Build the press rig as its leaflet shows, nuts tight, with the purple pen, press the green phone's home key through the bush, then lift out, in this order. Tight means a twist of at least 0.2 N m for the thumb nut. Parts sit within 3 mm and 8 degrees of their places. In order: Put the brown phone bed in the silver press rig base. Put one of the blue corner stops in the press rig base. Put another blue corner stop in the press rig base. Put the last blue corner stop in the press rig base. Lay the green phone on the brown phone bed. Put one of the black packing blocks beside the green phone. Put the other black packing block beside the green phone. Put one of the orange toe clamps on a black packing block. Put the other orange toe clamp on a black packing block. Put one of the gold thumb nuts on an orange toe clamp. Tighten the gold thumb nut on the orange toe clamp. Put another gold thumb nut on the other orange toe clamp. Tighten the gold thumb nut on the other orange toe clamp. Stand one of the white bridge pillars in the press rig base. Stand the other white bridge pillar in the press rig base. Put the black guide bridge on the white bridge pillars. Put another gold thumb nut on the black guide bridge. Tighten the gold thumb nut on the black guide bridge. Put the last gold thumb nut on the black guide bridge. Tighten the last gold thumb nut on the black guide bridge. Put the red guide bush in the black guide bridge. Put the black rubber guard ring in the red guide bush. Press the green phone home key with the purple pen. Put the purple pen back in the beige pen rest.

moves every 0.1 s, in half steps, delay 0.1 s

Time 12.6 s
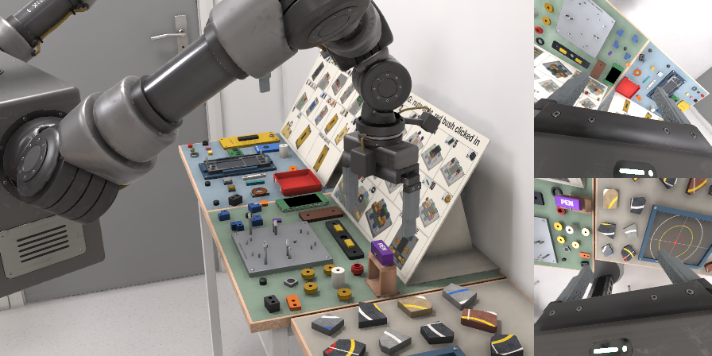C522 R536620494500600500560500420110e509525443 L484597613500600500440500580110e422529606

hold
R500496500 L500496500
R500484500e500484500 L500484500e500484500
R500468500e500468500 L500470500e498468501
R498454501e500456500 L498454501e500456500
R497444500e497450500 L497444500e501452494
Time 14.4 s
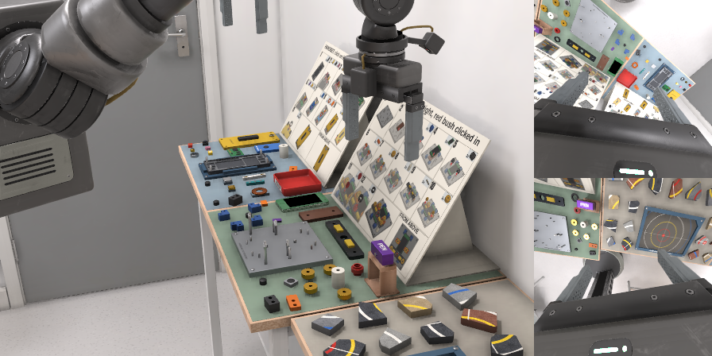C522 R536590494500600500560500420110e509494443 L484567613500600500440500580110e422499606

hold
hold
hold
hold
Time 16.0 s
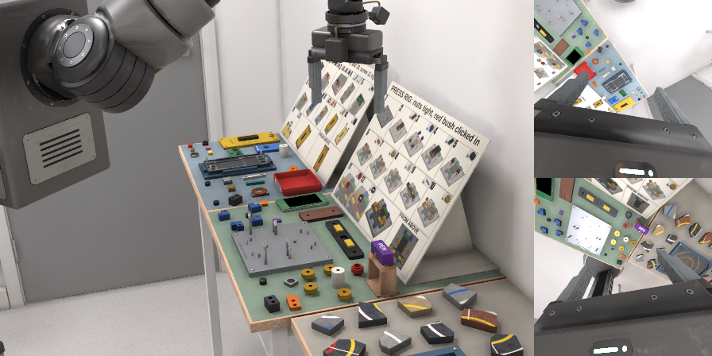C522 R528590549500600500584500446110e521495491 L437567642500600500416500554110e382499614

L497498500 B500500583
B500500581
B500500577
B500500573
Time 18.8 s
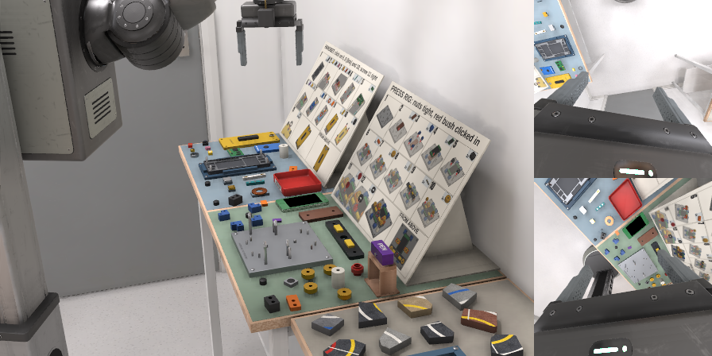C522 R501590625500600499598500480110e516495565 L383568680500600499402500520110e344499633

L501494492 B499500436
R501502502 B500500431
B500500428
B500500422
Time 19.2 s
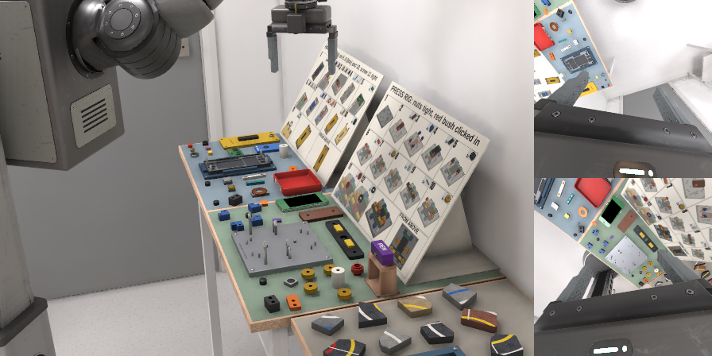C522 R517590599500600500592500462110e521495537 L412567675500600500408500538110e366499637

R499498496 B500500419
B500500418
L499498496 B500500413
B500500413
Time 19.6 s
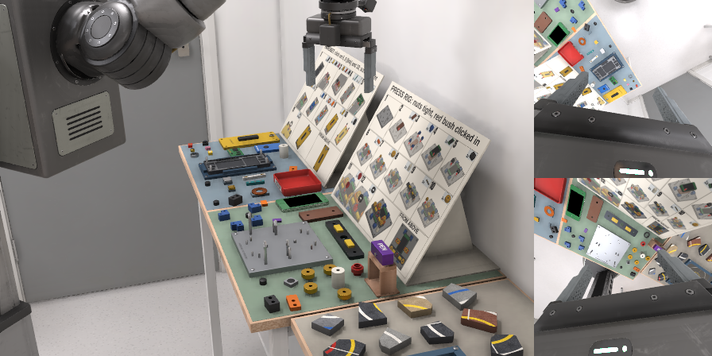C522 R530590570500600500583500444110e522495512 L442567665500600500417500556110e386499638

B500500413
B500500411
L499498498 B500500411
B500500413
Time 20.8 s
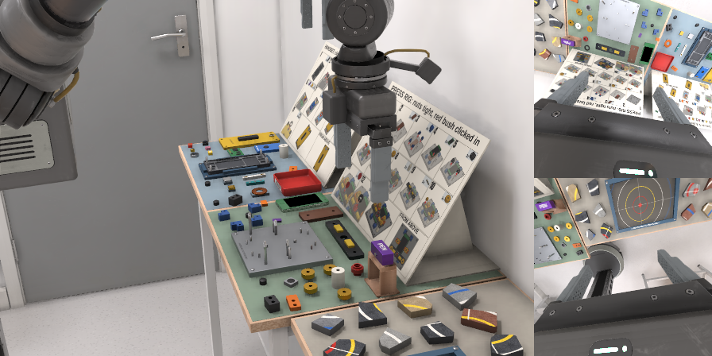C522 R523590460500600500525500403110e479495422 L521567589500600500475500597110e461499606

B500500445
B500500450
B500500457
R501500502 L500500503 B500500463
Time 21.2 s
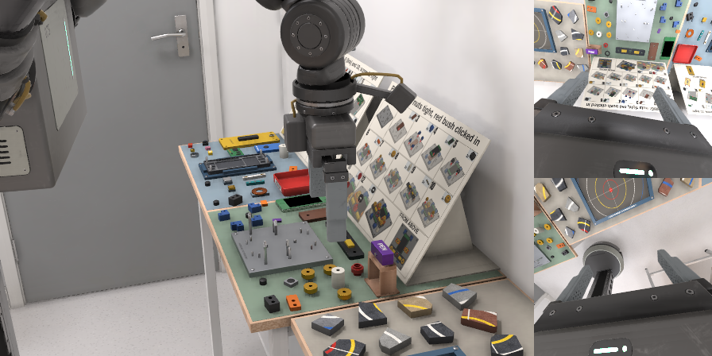C522 R511590437500600500508500400110e461495408 L530567565500600500492500600110e474499592

B500500470
R501498504 B500500477
R501498504 L500500503 B500500484
R501498504 L499500506 B500500492
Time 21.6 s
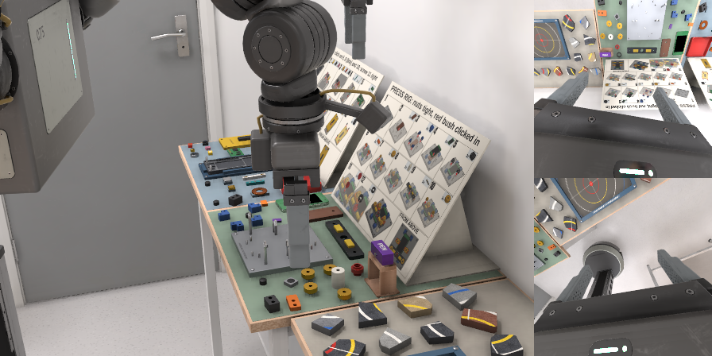C522 R502590425500600500499500400110e449495400 L533567551500600500501500600110e480499583

hold
hold
R501500502
hold
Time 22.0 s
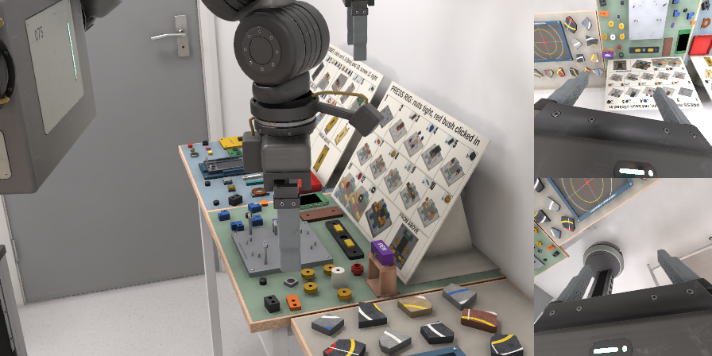C522 R501590425500600500498500400110e448495400 L534567550500600500502500600110e481499583

hold
hold
L499510506500508500460
L497522512500518500460e496492522
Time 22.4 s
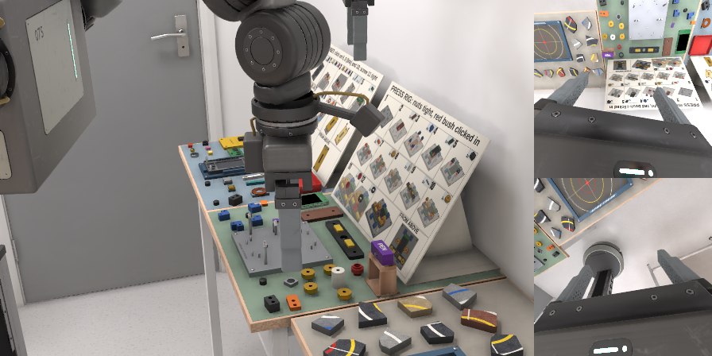C522 R501590425500600500498500400110e449495400 L534567550500600500503500600110e481499583

L495534523500528500460e494488536
L492542530500536500460e494490543
L492546530500540500461
L492548530500540500500
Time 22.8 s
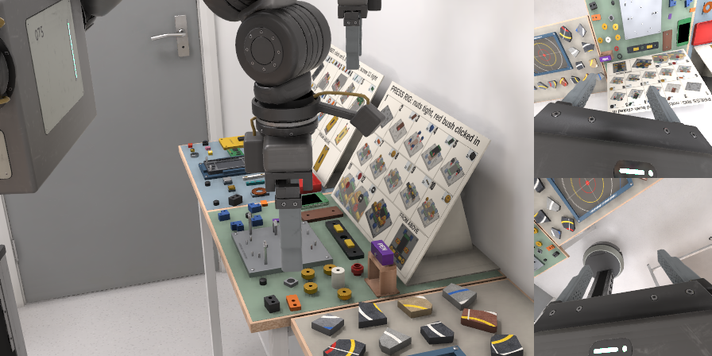C522 R501590425500600500498500400110e449495400 L533574554500600500520500598079e480498589

L494546529500540500500
L494546529500542500500
L494546529500540500500
L494550529498540501500
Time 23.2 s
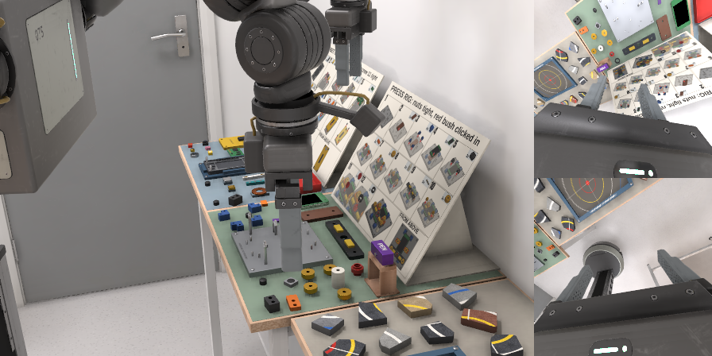C522 R501590425500600500498500400110e449495400 L531583560500600501547499588054e481500597

L494548529498540501500
L495548531500540500500e510528535
L494548529500540500500e512536538
L494548529500540500500
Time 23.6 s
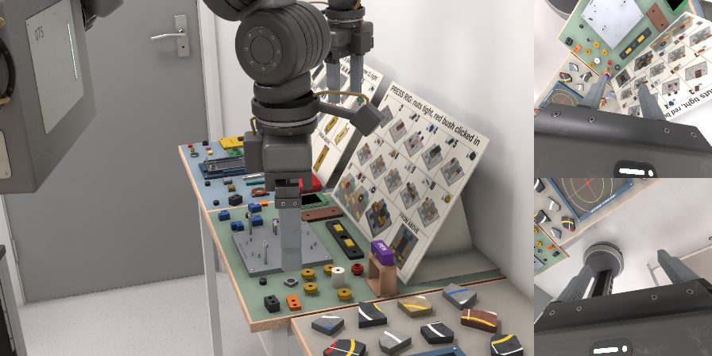C522 R501590425500600500498500400110e449495400 L530593566500600500570500571054e483505603

L493548527500540500500
L492548530500542500500e505528531
L491546529500542500500e507538537
L492544530499540498500e507536537
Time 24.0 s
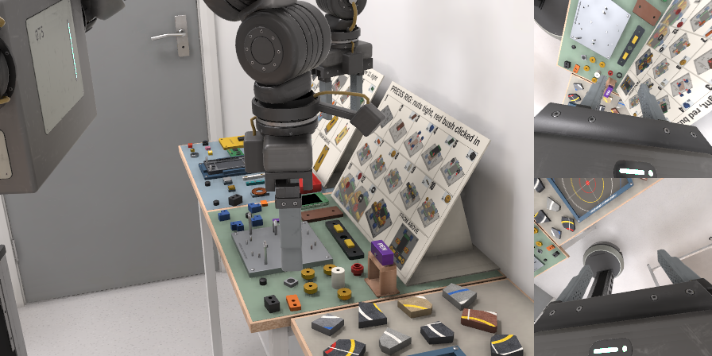C522 R501590425500600500498500400110e448495400 L528604572500600500589500545054e485513612

L494546529500540500500
L494550529500540500500e504532526
L494548529500540500500e504538529
L494546529500540500500e502538530
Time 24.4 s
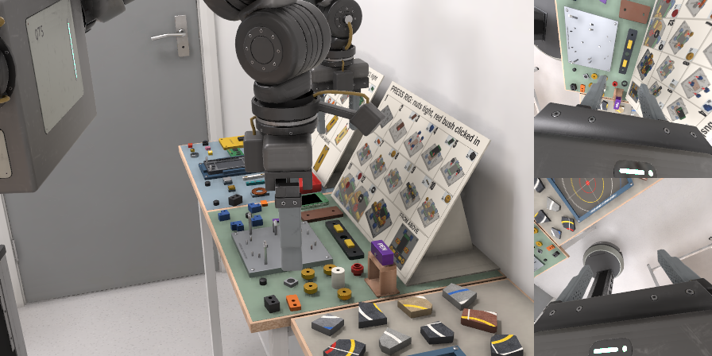C522 R501590425500600500498500400110e449495400 L527614578500600500598500518054e486520618

L493546532500540500500e502540530
L493550532500540500500e501540532
L493550532499540498500
L497550530500540500500e499532523
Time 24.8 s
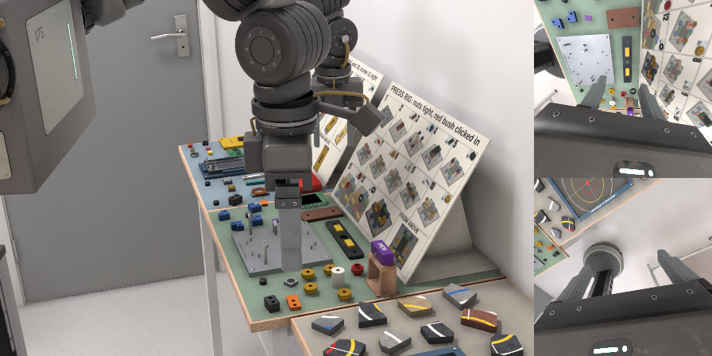C522 R501590425500600500498500400110e449495400 L526624585500600500599500489054e486528624

L495550528502540499500e501542522
L494546526502540499500
L493548527500540500500
L494548529500540500500
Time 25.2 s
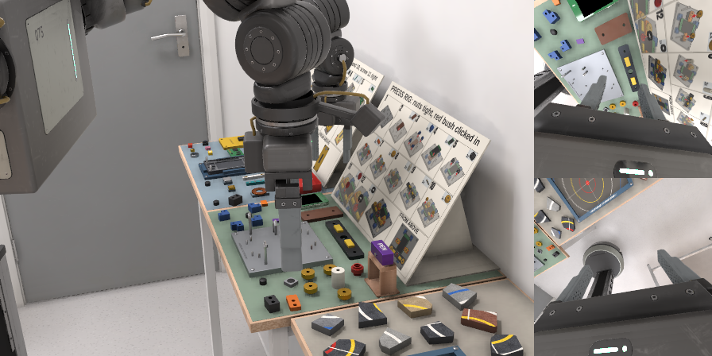C522 R501590425500600500498500400110e449495400 L525634590500600500592500461054e486535627

L492548530499540498500e495538523
L491550531500542500500e493540527
L492548530500540500500e494538522
L492548530500540500500e492538523
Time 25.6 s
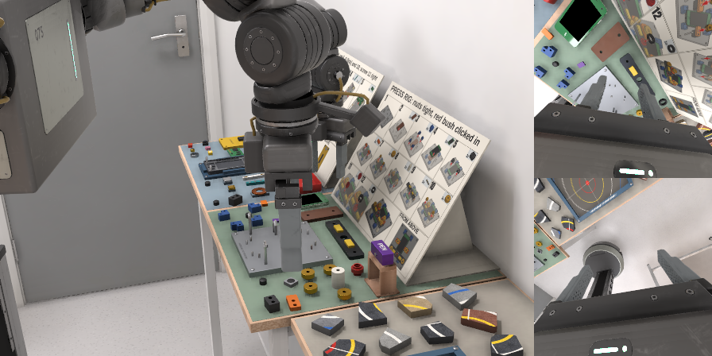C522 R501590425500600500498500400110e449495400 L523643595500600500580500439054e485540631

L494546529500540500500
L493546527500540500500
L494546529499540498500e491534519
L492550530499540498500e492540520
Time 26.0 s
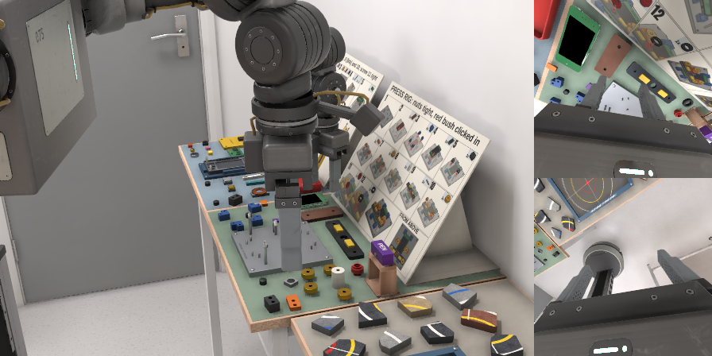C522 R501590425500600500498500400110e448495400 L522652601500600500559500420054e484547634

L492548530500540500500e492534513
L495546528502536499500e494536509
L497542520502528499500e493536507
L498538511500516500500e494536505
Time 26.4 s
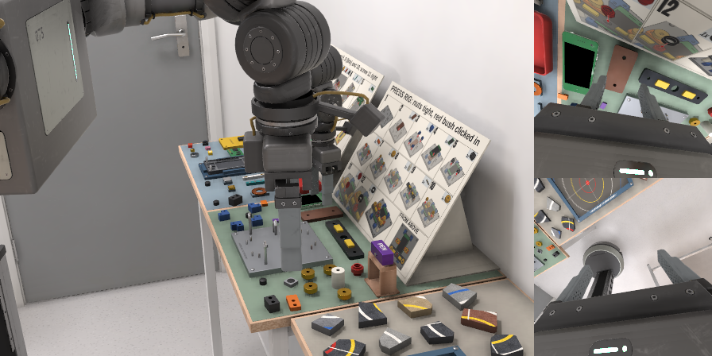C522 R501590425500600500498500400110e448495400 L521662607500600500535500406054e482555637

L500524503e497520500
L501508502500502500500
hold
hold
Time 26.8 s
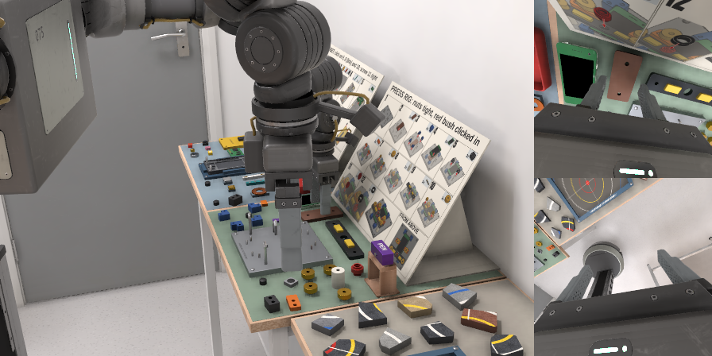C522 R501590425500600500498500400110e449495400 L521667609500600500528500404054e482559637

L498512501499500498500
L500522503
L501528504
L502520503
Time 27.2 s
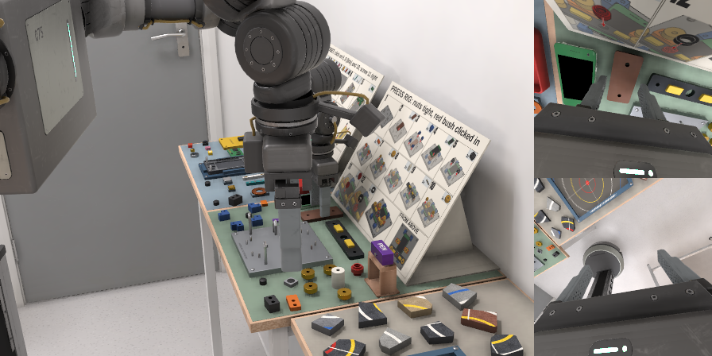C522 R501590425500600500498500400110e449495400 L520669609500600500528500404054e481561637

L498512501
L500504500
hold
L500500500502500499460
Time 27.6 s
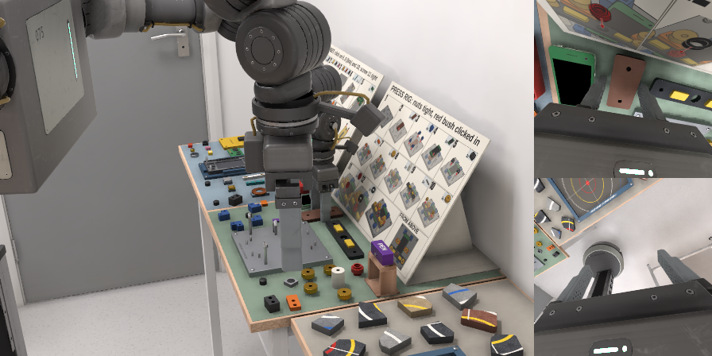C522 R501590425500600500498500400110e449495400 L521672609500600500528500404054e482563636

L500498500502500499460
L500498500500500500460
L500500500500500500490
L499496498500500500490
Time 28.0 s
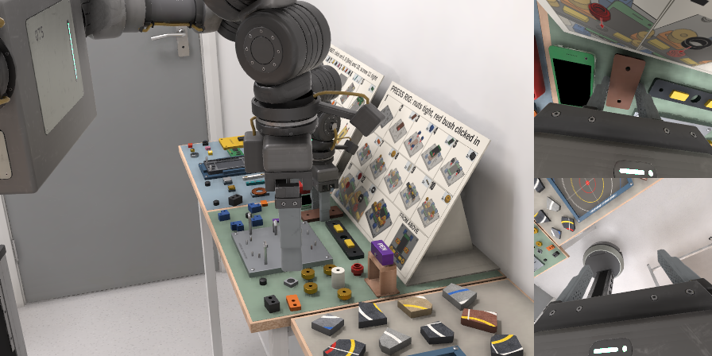C522 R501590425500600500498500400110e449495400 L521672609501600500528500404043e482563636

L495480494500500500490
L488462484
L473450463
L458450439500502500500
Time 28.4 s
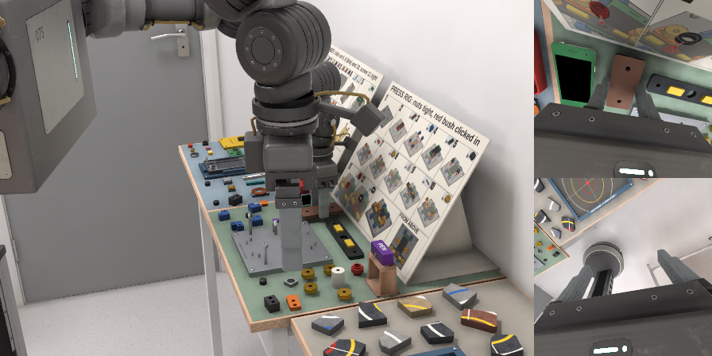C522 R501590425500600500498500400110e449495400 L520669608501600500528500404043e481560637

L450454423
L448462417498502501500e515476477
L447464412498502501500
L447468412
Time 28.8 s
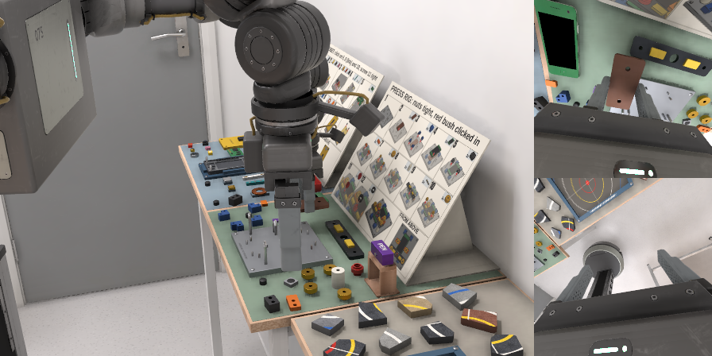C522 R501590425500600500498500400110e449495400 L509659592501600500526499404043e484554634

L449484416501504502500
L455504427
L464530447
L478548466
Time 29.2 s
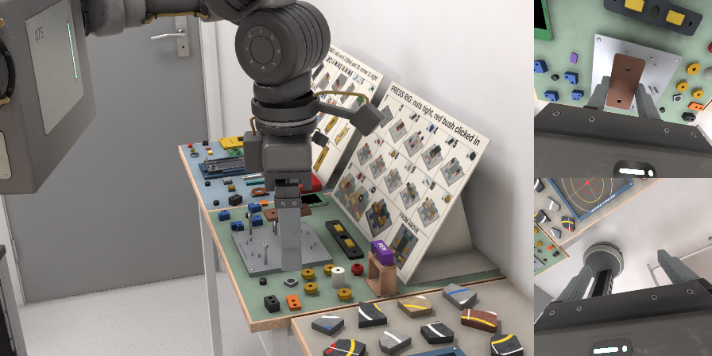C522 R501590425500600500498500400110e449495400 L500657575501600501525500403043e488556624

L488552484
L495544494
L500526500
hold
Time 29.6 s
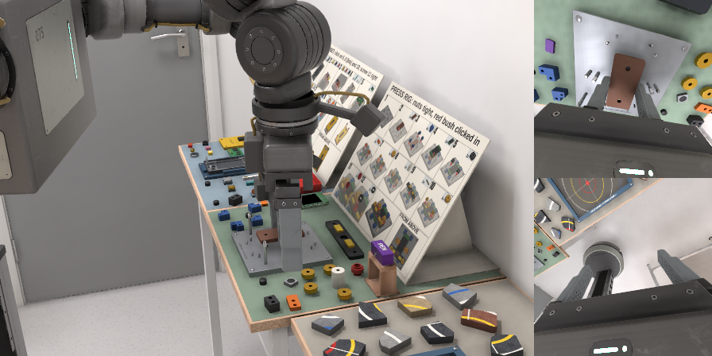C522 R501590425500600500498500400110e449495400 L498665572500600500525500403043e489562622

hold
hold
L498500501
L497502500
L497506500
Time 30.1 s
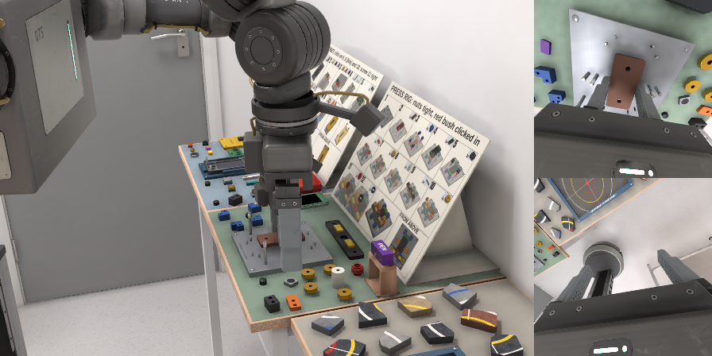C522 R501590425500600500498500400110e449495400 L498667572501600500525500403043e489563622

L499508498
L500510500
L500510500
L500508500
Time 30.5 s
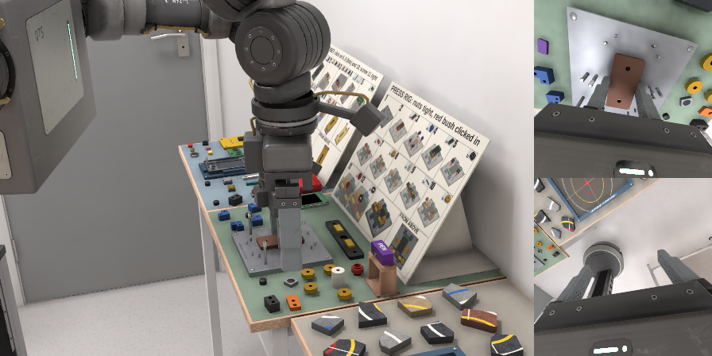C522 R501590425500600500498500400110e449495400 L498668572501600500525500403043e489564621

hold
hold
hold
L497500500500502500514
L497500500500502500507
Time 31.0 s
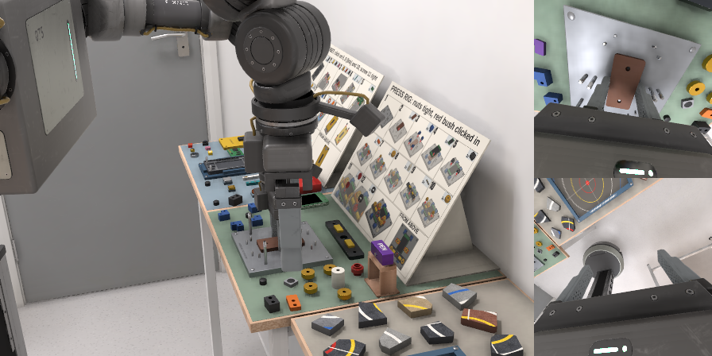C522 R501590425500600500498500400110e449495400 L498669572501600500525500403043e489565621

L500500500
L500500500
L500490500
L498470501e502474506
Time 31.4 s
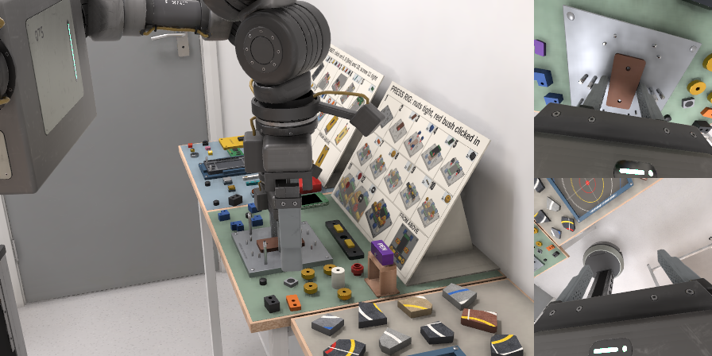C522 R501590425500600500498500400110e449495400 L497669572501600500524500403050e489565621

L497444507e500454517
L493424517500498500500e495440528
L486432539500498500483
L479468570500498500500
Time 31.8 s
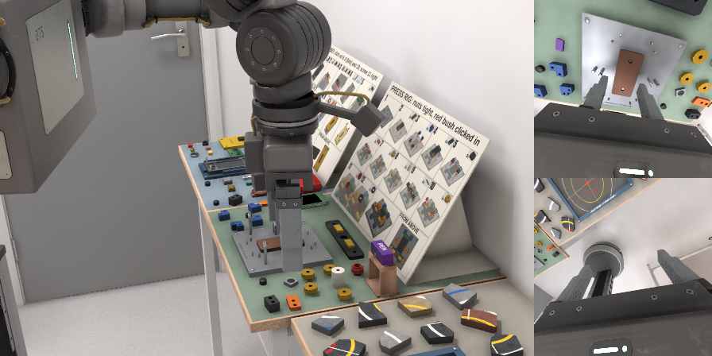C522 R501590425500600500498500400110e449495400 L497657574501600500524500403050e488557624

L469504591498498501500
L465522599498498501500
L464530594500498500500
L468534582500496500500e452514564
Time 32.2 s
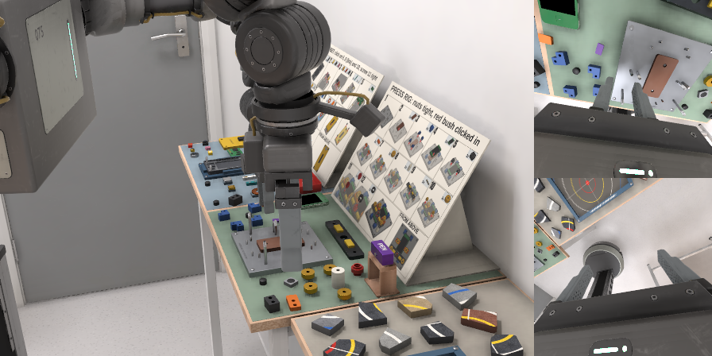C522 R501590425500600500498500400110e449495400 L490658592501600499526499403033e480555640

L474536563
L485536538
L493528517
L497516507
